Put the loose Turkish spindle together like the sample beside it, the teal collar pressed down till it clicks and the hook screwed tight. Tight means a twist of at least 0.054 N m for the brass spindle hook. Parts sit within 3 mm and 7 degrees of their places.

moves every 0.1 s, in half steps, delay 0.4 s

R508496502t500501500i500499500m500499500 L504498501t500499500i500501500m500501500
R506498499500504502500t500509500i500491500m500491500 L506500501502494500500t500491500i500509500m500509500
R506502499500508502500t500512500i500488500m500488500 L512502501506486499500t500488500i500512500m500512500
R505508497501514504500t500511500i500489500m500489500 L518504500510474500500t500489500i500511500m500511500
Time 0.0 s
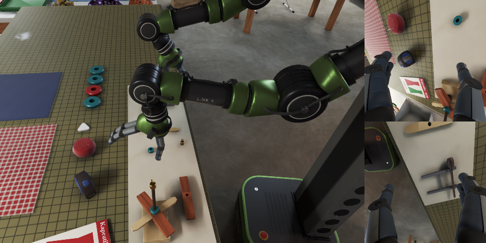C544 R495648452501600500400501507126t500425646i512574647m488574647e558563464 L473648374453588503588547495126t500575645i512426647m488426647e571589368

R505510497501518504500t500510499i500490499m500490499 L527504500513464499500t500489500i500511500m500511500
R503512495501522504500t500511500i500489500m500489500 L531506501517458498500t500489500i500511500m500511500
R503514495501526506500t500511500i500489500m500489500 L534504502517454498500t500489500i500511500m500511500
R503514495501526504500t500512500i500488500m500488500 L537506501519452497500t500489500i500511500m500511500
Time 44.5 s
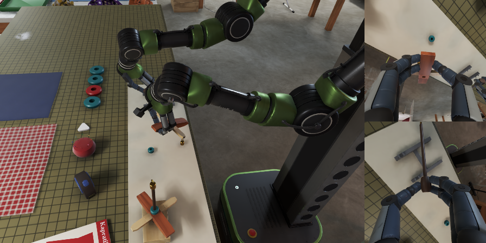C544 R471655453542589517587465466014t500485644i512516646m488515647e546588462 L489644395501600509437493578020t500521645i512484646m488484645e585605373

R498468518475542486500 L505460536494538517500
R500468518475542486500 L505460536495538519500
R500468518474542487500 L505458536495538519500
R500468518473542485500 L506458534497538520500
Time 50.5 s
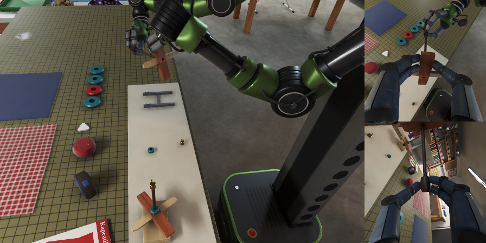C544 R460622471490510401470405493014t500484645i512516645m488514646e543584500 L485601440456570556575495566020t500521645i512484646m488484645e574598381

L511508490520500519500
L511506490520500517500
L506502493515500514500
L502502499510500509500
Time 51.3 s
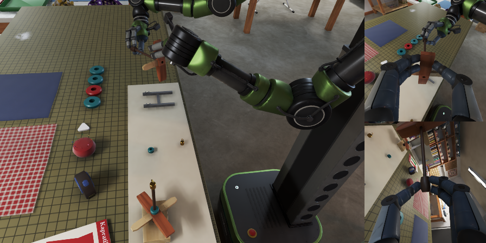C544 R460622471490510401470405493014t500484645i512515645m488514646e543584500 L486603439447552566576495565020t500521645i512484646m488484645e584604377

L502498500
hold
hold
L508496492503500503500
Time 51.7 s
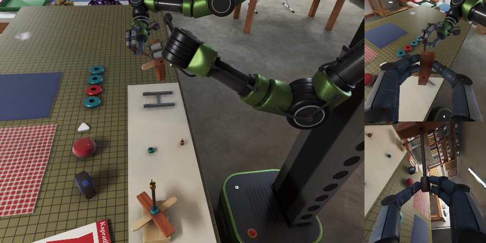C544 R460622471490510401470405493014t500484645i512515645m488514646e543584500 L485603440446550567576495565020t500521645i512484646m488484645e584604377

L514494487505498505500
L515494487505490505500
L514494493503480505500
L510496500499472504500
L510498502499474504500
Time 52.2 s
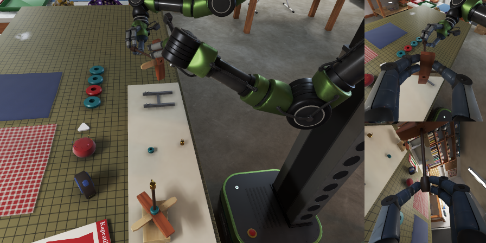C544 R460622471490510401470405493014t500484645i512515645m488514646e543584500 L486603440445549568576495565020t500521645i512484646m488484645e584604377

L504498501500492502500
L499498496502514500500
L494498492503532497500
L490500489503540495500
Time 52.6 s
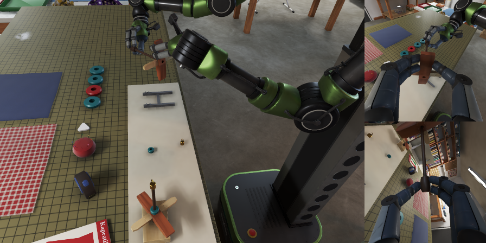C544 R460622471490510401470405493014t500484645i512515645m488514646e543584500 L487602439437547562569496572020t500521645i512484646m488484645e590607377

L492498490503542495500t500476489i500520491m500518492
L494498492503536497500
L501496496502516499500t500478491i500519492m500517493
L506498499500492502500
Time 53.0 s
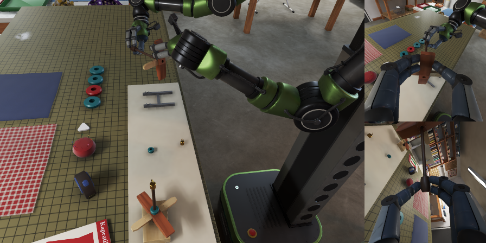C544 R460622471490510401470405493014t500484645i512515645m488514646e542584500 L487603439442547566573496568020t500521645i512484646m488484645e589606377

L510496502497478503500
L511496505497474503500
L507496506
L501500506
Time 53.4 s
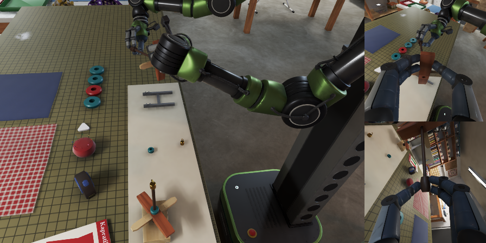C544 R460622471490510401470405493014t500484645i512515645m488514646e543584500 L486603438455547576584493554020t500521645i512484646m488483645e580602376

L494500507
L492502506500498500500
L492500506
L497498505
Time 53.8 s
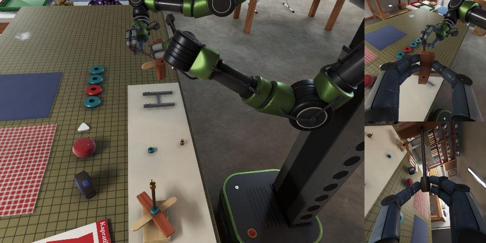C544 R460622471490510401470405493014t500484645i512515645m488514646e543584500 L487602439445547569577495564020t500521645i512484646m488483645e585605377

L499498504
hold
hold
hold
